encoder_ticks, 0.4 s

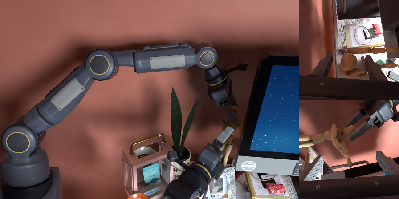R joints 5 85 66 65 -91 -5 -76, 682 212 1025, 53 85 6, 10 -13 99, 110. L joints 11 47 11 36 -18 65 -18, 729 348 1047, 52 -9 -85, -16 -99 0, 66. Torso joints 454. Camera 539 -419 1597, -10 82 -56, 99 12 0
2110,3011,2804,2785,1009,1986,1186,110,2178,2577,2173,2458,1838,2786,1841,66,454

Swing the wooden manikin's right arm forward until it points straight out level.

2166,2874,2744,2923,1255,1946,1050,110,2176,2576,2173,2450,1838,2794,1840,66,455
